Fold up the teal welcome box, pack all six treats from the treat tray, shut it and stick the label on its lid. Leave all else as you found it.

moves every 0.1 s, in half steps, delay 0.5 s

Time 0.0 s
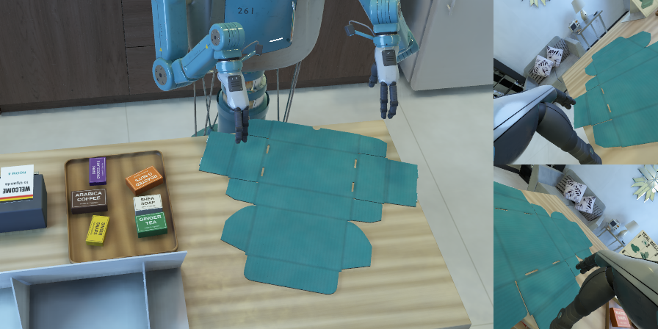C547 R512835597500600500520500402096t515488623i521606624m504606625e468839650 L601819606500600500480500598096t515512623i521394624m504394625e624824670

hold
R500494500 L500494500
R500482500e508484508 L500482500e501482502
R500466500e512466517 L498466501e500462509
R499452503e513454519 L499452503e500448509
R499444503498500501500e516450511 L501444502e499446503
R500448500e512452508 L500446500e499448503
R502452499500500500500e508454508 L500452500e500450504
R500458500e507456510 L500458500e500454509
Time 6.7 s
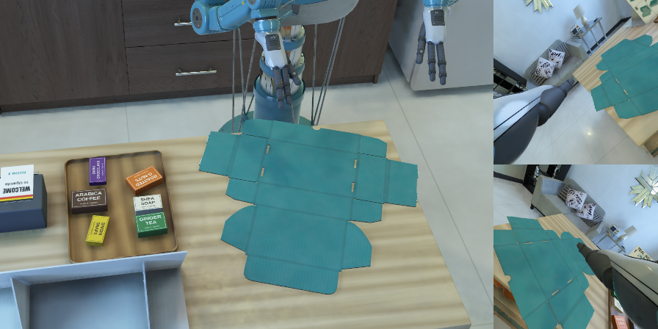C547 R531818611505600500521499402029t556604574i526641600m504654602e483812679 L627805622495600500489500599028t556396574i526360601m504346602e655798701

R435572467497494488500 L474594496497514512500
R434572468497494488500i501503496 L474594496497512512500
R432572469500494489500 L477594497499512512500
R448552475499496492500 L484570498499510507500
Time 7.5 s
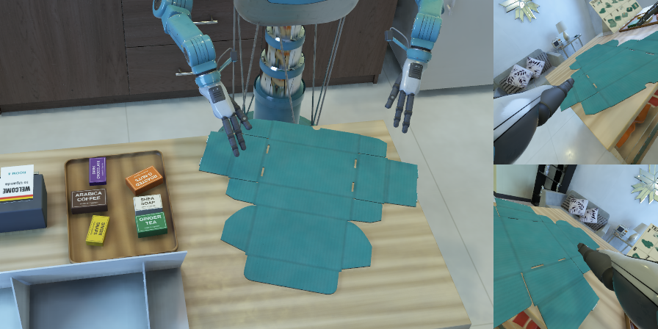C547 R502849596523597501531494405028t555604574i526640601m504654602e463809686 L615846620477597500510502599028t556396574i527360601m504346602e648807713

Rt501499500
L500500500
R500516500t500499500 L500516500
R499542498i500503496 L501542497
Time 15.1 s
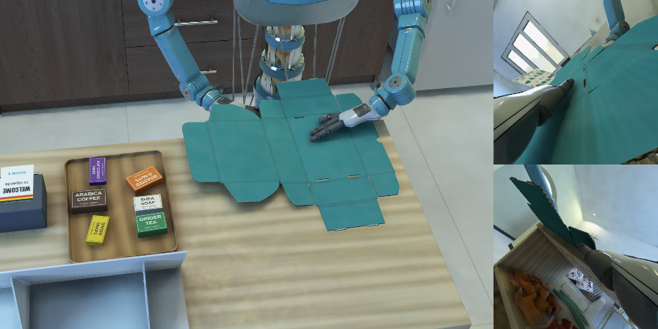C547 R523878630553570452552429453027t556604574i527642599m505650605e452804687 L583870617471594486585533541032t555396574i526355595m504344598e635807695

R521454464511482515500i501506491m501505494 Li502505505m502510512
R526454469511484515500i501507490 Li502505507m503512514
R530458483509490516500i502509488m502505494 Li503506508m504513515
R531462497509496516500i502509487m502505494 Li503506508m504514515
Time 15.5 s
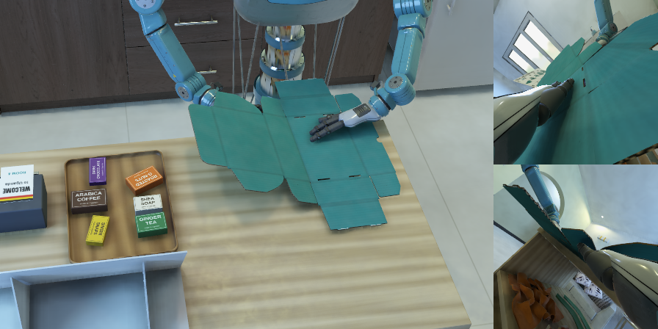C547 R524871623554576463563435458025t556604574i526638603m503649607e448797678 L583870617470594485584534542034t555396574i526353590m503341594e635807695

R532464508510500518500i503510486m501505493 Li503505507m504513514
R530466513512500523500i503508487m500502498 Li501505506m504511512
R531470515515498524500i504506491m500499501 Li501505506m504511511
R534476513516498526500i504505492m500497503 Li500505505m504511512
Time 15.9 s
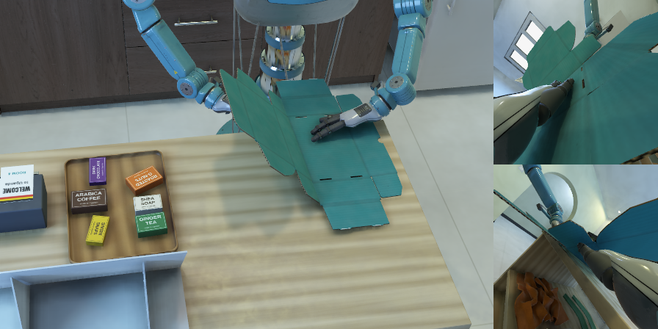C547 R528864619546585474574447459027t556604574i525638603m504653603e444789670 L584870617470594485584534542031t555396574i527356594m503344599e635807696

R533484510514498527500i505503495 Li500505505
R530490509514498527500i505503496 Li499505506m504511511
R526498508512498523500 Li499504505m504511511
R524504509510500518500i504502499
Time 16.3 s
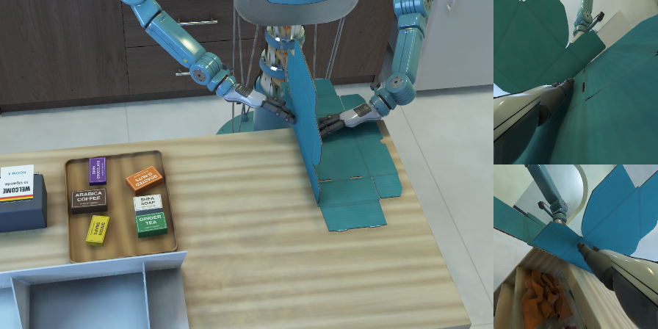C547 R532858621534592481580461455031t556604574i525644594m505656599e442789673 L584870617470594485584534542030t555396574i528357596m504346601e635807696

R516506506505500511500i503501501 Li499504505m504511511
Rm500499502 L499518507506502489500
Ri501499502 Li499503504
Ri500499502
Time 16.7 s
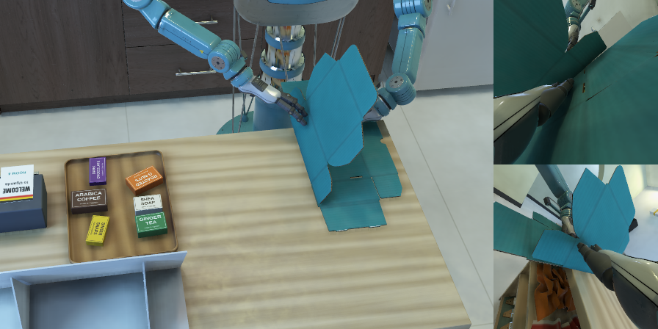C547 R537856624517598491586481452031t556604574i527647589m505653601e447793672 L583870617470594485584534542029t555396574i528357597m504346602e635807696

Ri500498503m501500500
Ri499498503m501500500 Li499503503m505511511
Li499502503
Ri499498504
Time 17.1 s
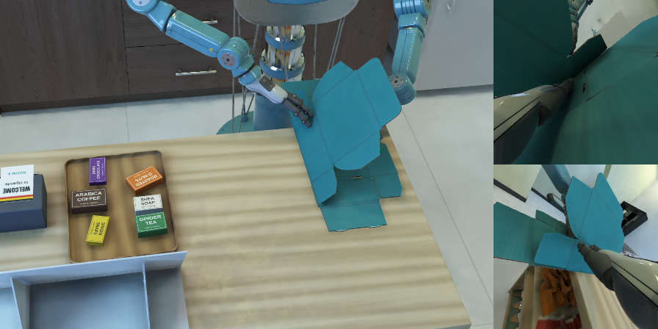C547 R539856625513599492586485451032t556604574i529648590m504653602e449794671 L583870617470594484584534542029t555396574i527357597m504346602e635807696

Ri499498504m502500500
Ri499496506 Li498506506m505512511
Ri498494508 Li498506507
Ri499494507 Li498505505
Ri499494507 L501520506i499504504
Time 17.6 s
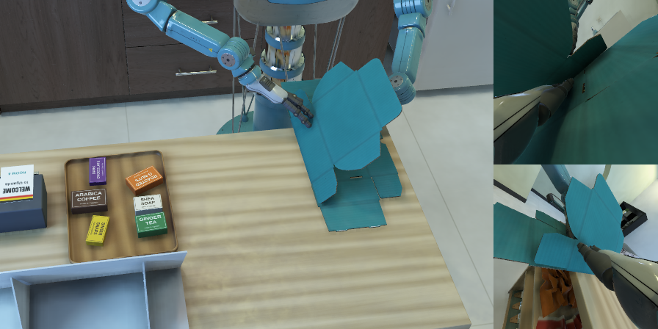C547 R539856625513599493586485452032t556604574i528647591m504653602e449794671 L583870617470594484584534543030t555396574i527356597m504346601e635807696

Ri500494506 Li499506506m505512511
Ri501496504m499500500 Li499502501
Rm499500500 Li499501500
Ri502498502 Li499501499m505511511
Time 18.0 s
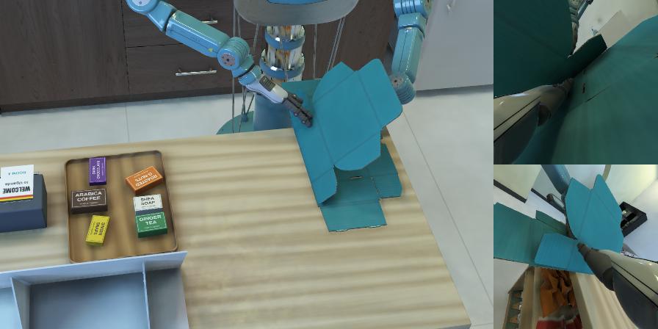C547 R539856625513599492586485452030t556604574i526644596m505653602e449794671 L583870617470594484584534543029t555396574i527357598m504347602e635807696

Ri502498502
Ri502498501 Li499502500m505511511
Li499503502m505511511
Ri503498502 Li499503502
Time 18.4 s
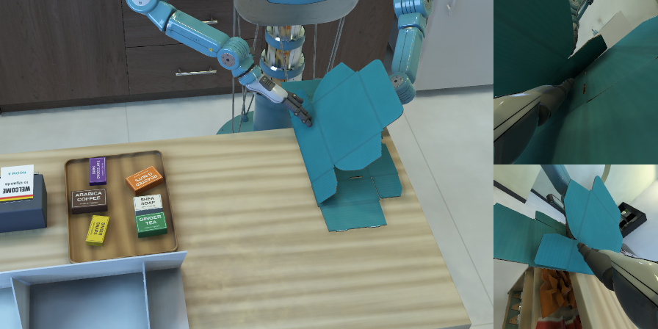C547 R539856625513599492586485452029t556604574i525642598m505653602e449794671 L583869617470594484584534542028t555396574i527358599m504348603e635807696

Lm505512512
Ri503498502 Li500502502
Ri503497503 Li500502503
Li500501502
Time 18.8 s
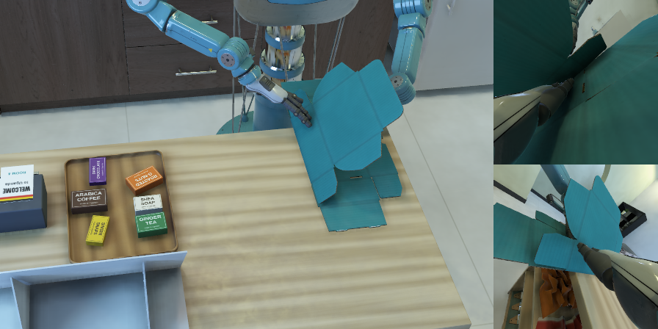C547 R539856625513599492586485452029t556604574i526643597m504653602e449794671 L583870617470594484584534543030t555396574i526357596m504346601e635807696

Ri503498503 Li500503503
Li500503504m505513513
Ri503497503
Ri503498502
R497504499501498502500 Li500503504m504513513
R488500497498498495500
R475498493491498484500 Li500503504
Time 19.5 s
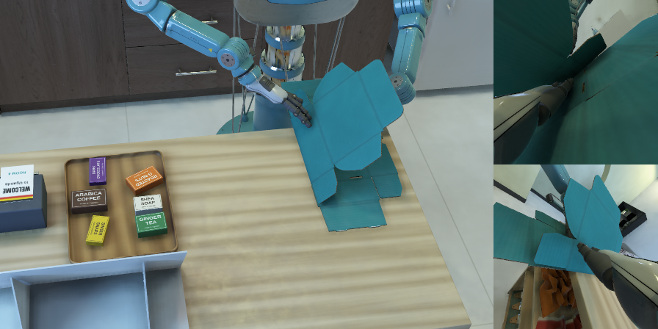C547 R539856624513599492586485451029t556604574i526643597m504653602e449794671 L584870617470594484584534543030t555396574i526357596m505346601e635807696

R467506488484498474500 Li500503504m504513512
R466518487481498467500 Lm504512512
R463530481479500463500i500501500 Li500502503m504512512
R459538481479502461500 Lm504513512
R448542512479506468500i499501499 Lm504512512
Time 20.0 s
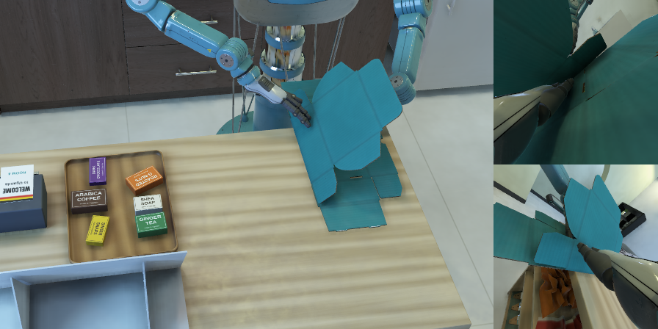C547 R537856624517598491586481452029t556604574i528642598m504653602e446792672 L584870617470594484584534543030t555396574i527357597m505346602e635807696

R446538550484510474500i498501498 Li500502502m503513512
R445516574493512488500 L499518507i500502503
R449488579501510502500i499501499 Li500502502
R457468582508510509500 Lm503513512
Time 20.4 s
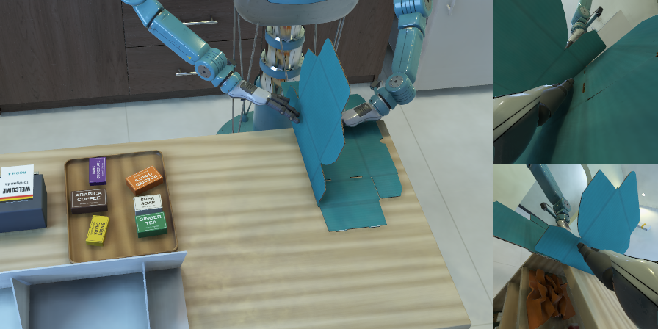C547 R530861620543587476576451457029t556604574i529643598m504653602e443787670 L584870617470594484584534543030t555396574i527356597m505346601e635807696

R463460586510508513500
R463456586510508513500
R464456581510508513500e456436539 Li500503503
R465460579510508513500e463432521 Lm503513513
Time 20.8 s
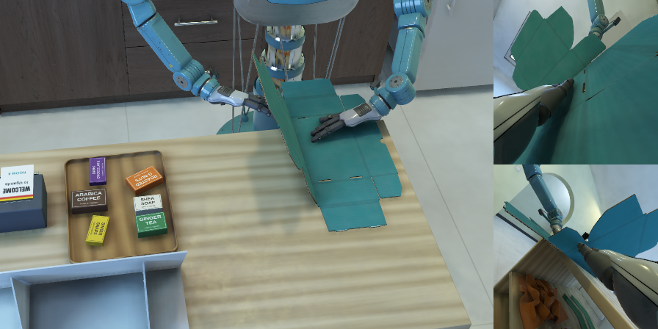C547 R520865631550580467567440457030t556604574i527643597m504653602e436787681 L583870617470594484584534543030t555396574i527356597m505346601e635807696

R468466571508506514500e473438512
R480480544506504508500 Li501503503
R494494516
R500500500
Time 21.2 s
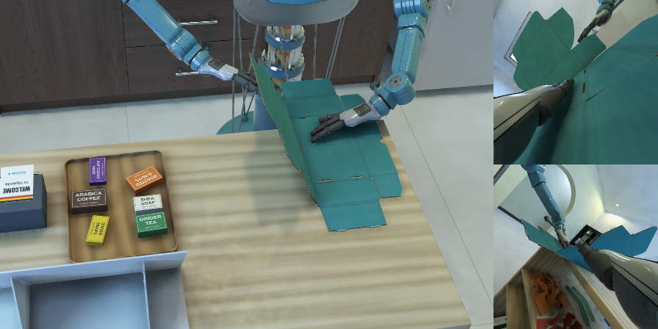C547 R511856649540586470569450448030t556604574i527644597m504653602e426775693 L583870617470594484584534542030t555396574i527356597m505347601e635807696

Lm503514513
R499500498
Rt503498501i500498502
Rt518481512i498490510m500494506
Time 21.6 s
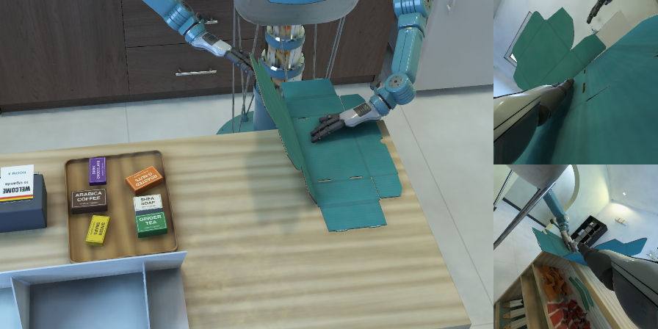C547 R506851662533591473570458443030t556604574i527644597m504653602e422766695 L583870617470594484584534543030t555396574i527357597m505346602e635807696

Rt521453530i496479519m500483514
Rt499425544i495471522m500467520
Rt456411539i496473517m500465516 Lm502513512
Rt442429521i498482509m500475509 Li500502503
Rt459460505m500485503
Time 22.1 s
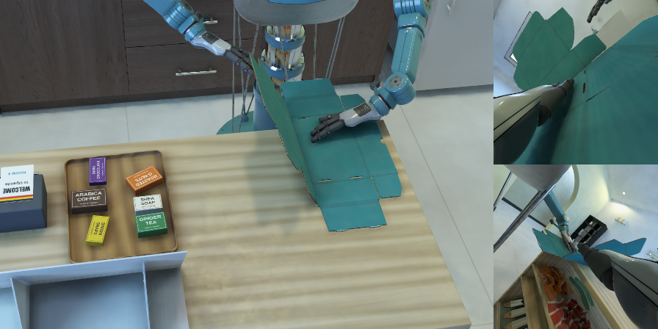C547 R506850662533591473570458443030t558602575i527642598m504653602e422766695 L583870617470594484584534543029t555396574i527357597m505347602e635807696

Rt483480497
Rt491492497 Li500502502m502513513
hold
hold
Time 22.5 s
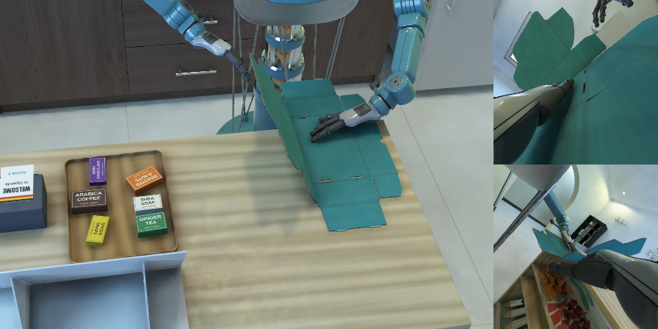C547 R506851661533591473570458443089t537507626i521609623m504614625e422766695 L583870617470594484584534542029t555396574i527357597m505347602e635807696

hold
hold
hold
hold
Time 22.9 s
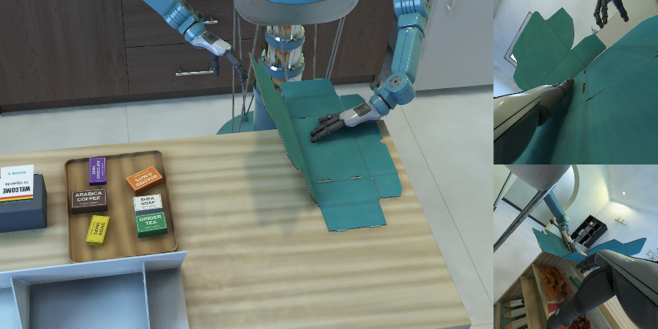C547 R506851661533591473570458443096t517489623i521606624m504607625e422766695 L583870617470594484584534542030t555396574i526356597m504346602e635807696

Lm502514513
Li501503503
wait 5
Lm503514513
hold
hold
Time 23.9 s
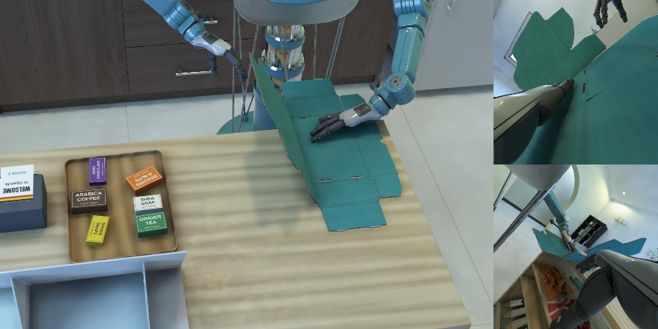C547 R506851661533591473570458443096t515488622i521606624m504607625e422766695 L583870617470594484584534542029t555396574i527357597m504347602e635807696

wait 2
Li501502503
hold
Li501502502m502513513
Li501501501
hold
Li500502502
Re500502509 Lm502513513
Re499506522
Re498508531 Li500502503m502513512
Re501510537
Re502510539
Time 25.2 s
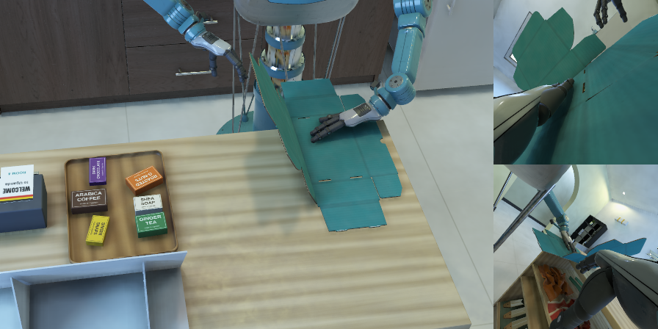C547 R506851661533591473570458443096t515488622i521606624m504607625e422766695 L583870617470594484584534542030t555396574i527356596m504346601e635807696

Re504512544 Li500503503m502514513
Re506514548 Li500504504
Re508514549 Li501503503
Re512516552 Li501502502
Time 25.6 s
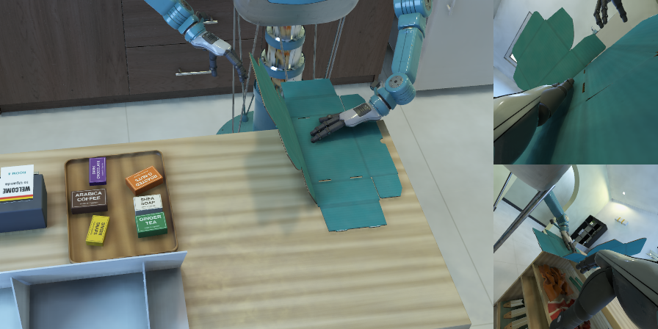C547 R506850661533591473570458443096t515488622i521606624m504607625e422768700 L583870617470594484584534542030t555396574i527356597m504346601e635807696

Re513516549
Re511514541
Re511512530 Lm503513513
Re509508525
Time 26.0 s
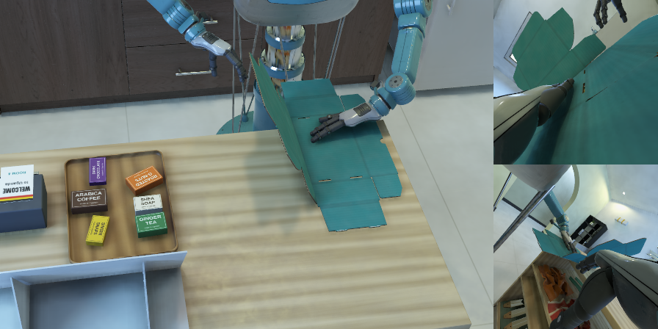C547 R506851662533591474570458443096t515488622i521606624m504607625e423770710 L583870617470594484584534542029t555396574i527357597m504347602e635807696

hold
Re506506515
hold
Re507506512
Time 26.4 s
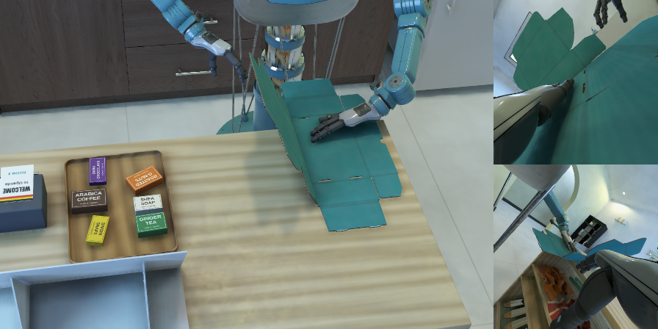C547 R506851661533591473570458443096t515488622i521606624m504607625e425773718 L583870617470594484584534542030t555396574i527357597m504347602e635808696

Lm502514513
hold
Re504504509
hold
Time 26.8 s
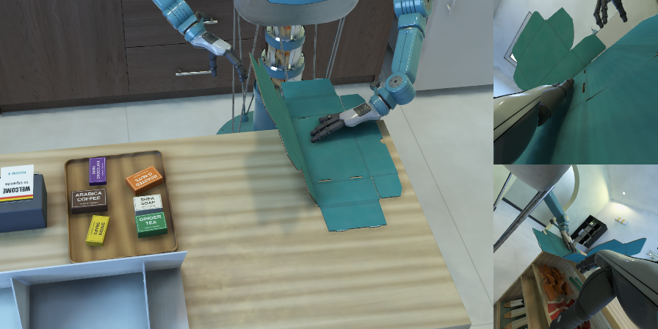C547 R506851661533591473570458443096t515488622i521606624m504607625e427774721 L583870617470594484584534542030t555396574i527356597m504346602e635807696

hold
Re503502507
R502500499t500506502i500495501m500498500 L501518506
R528488490506502508500t500514502i500489501m500492500 L508502503507504490500
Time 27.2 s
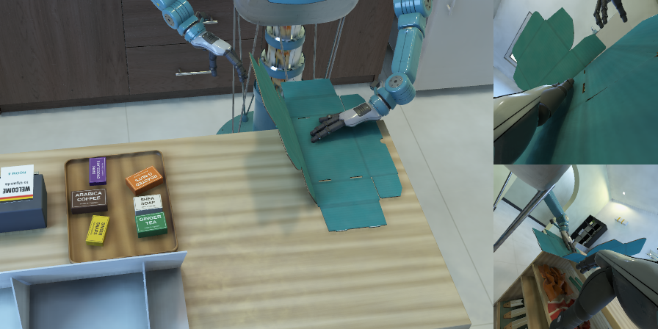C547 R506851661533591473570458443096t515488622i521606624m504607625e427775723 L583870617470594484584534542030t555396574i527356597m504346602e635807696

R562472477514504516500t500518502i500485501m500488500e510534467 L514482498507506490500i500502503
R580460469518506521500i500488500m500488500 L514466498i500501501
R582456468518508521500t500503500i500495500m500488500 L510456502i499499499m501510509
R585460469520506520500t500502500i500496500m500495500 L528452523501498497500i500498498m500505504
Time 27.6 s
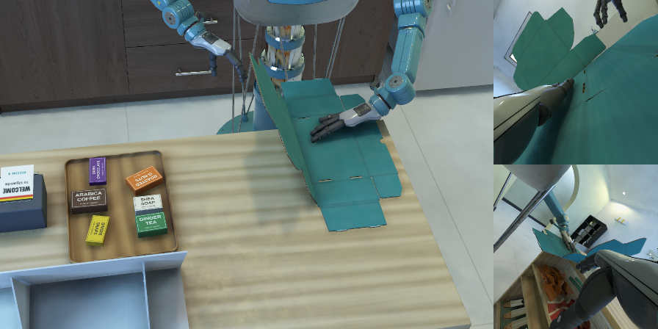C547 R506851661533591473570458443096t515488623i521606624m504607625e428775725 L583870617470594484584534542030t555396574i527357597m504347602e635807696

R587464469520506522500m500495500 L557456545500492500500m499494495
R588466466520506522500t500507500i500496500m499500500 L579474566497484503500i500500499m498490492
R586466467520508520500t500499500i500499500m500499500 L585494574494478507500i500499498m498490491
R582474464519516518500t500504500i500496500m500497500 L584510577495474509500m499494493
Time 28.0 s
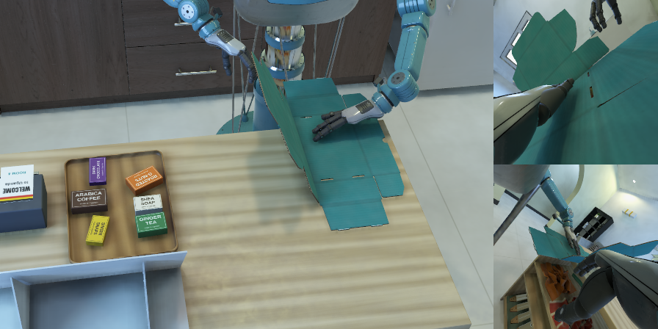C547 R518845657521596481572472437071t515505625i521589625m505593625e433786716 L585865617473595487586530541023t555396574i527358599m506358613e640806696

R581484460518526516500t500498500i500501500m500498500 L581516576495474509500i500498497
R584494457516536512500e643530437 L582520578493474510500m500497497
R585498454514542511500e619504424 L582526578491472510500m500498498
R571504443508542508500e585486415 L567546573483470516500i500498497
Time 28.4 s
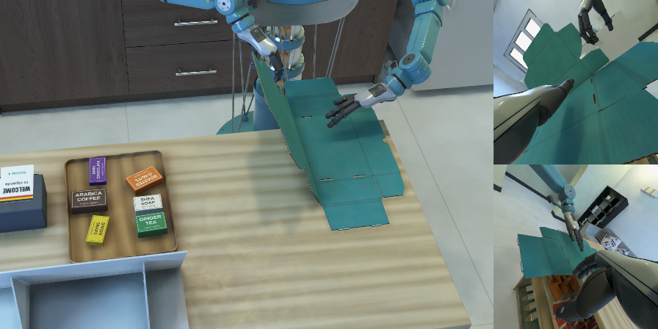C547 R536837650506600495571492430063t515508625i521586625m504588625e455807700 L598857627473595483582532547027t555396574i527357598m505352608e653804713

R553512431499540503500e563482435 L550572570475468522500
R533518426495538498500e548488466 L530588559471468524500
R522518427489532496500 L512594543471470524500
R515522430488528497500 L489588520472476521500
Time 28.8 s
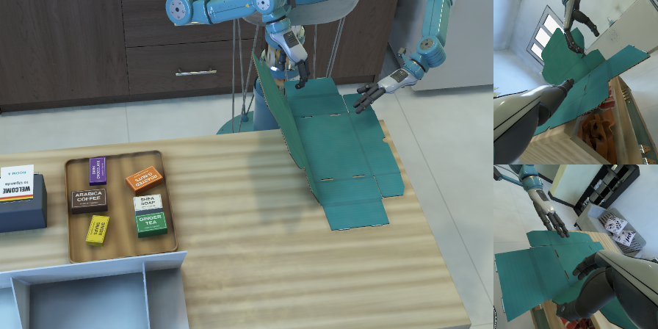C547 R553834642496600508555508417064t515507625i521586625m504586625e485814685 L615860642471592474569540560029t555396574i527358599m504346602e658801736

R514526433488526497500 L463574495478484514500
R513532435489524496500 L451560478484490509500
R508552444492516497500 L463536481491496504500
R503568453495510498500 L485512491496498502500
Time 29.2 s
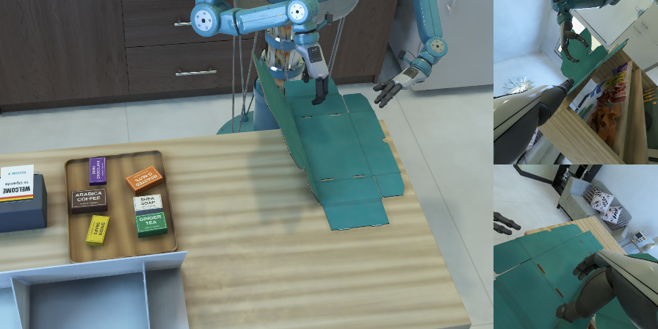C547 R564837626497600508527508404064t515507625i521586625m504586625e496811675 L624877656464578448544563564028t555396574i526359600m504346602e637810745

R500550474 L497502499
R499522492
hold
hold
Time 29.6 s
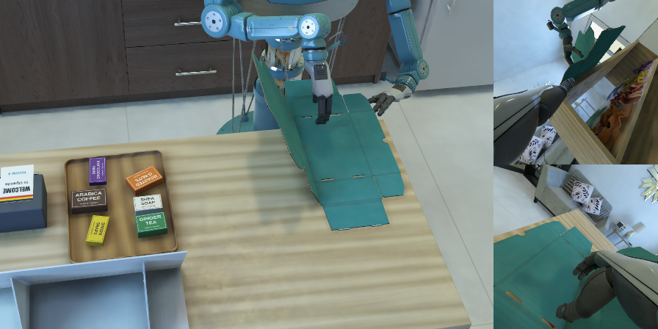C547 R567843614499600502512502401064t515507625i521586625m504586625e502810673 L617888653463568436533574559028t555396574i526359600m504346602e626816728

hold
R510506502t500494500i500507500m500507500 L507502501
R517510504t500488500i500512500m500512500 L512502501
R515518504 L501496488
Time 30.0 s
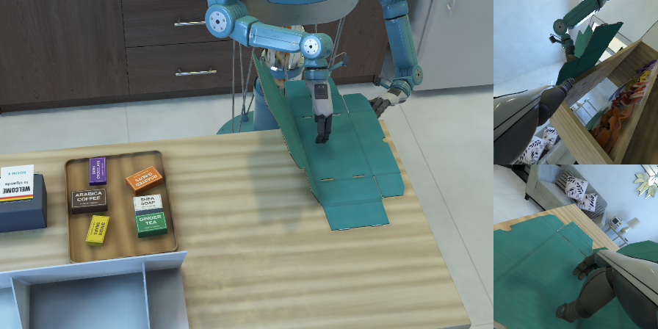C547 R567851609500600500509500400064t515507625i521586625m504586625e503810673 L617889653464567435533574558028t555396574i526359600m504346602e626816728

R508524503 L487490475
R501526502 L477486468
R500524500 L476482469
R499524503 L480478474
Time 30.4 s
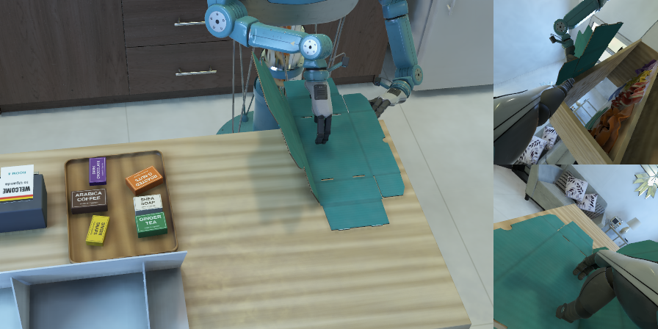C547 R568852610500600500509500400072t515504625i521590626m504590626e504810673 L617889653463567436533574558028t555396574i526359600m504346602e627816727

Rt500501500m501503501 L487474480500502500500
L495468489502504499500
Rt501502500m501504501 L501464493502508499500e522494534
Rm502505501 L506462484502516499500e540492511
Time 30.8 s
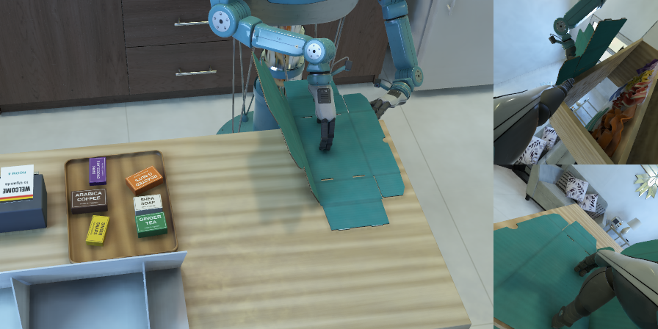C547 R570855610500600498509498400088t515494625i521598626m503596625e505810674 L614886647463567436533574558028t555396574i526359600m504346602e625816727

Rt501503500 L506460469502524499500
L507458456504530498500
Rm502505502 L507460451505530496500
L508460448509530492500
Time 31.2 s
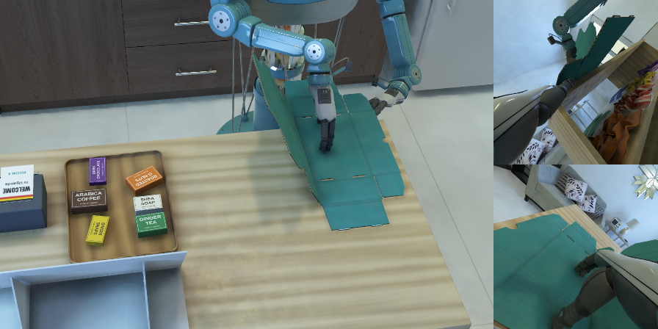C547 R570855610500600498509498400089t514494624i521598625m503596624e506810674 L612881645463568437535573559028t555396574i526359600m504348603e626816733

Rt502503501m502506502 L507460447512528488500i500495493m500495494
L503458448513528485500i501494492m500494493
Rm503504501 L498462455514524483500i501494492m500493492
L488466473514514483500i501495492m500493492
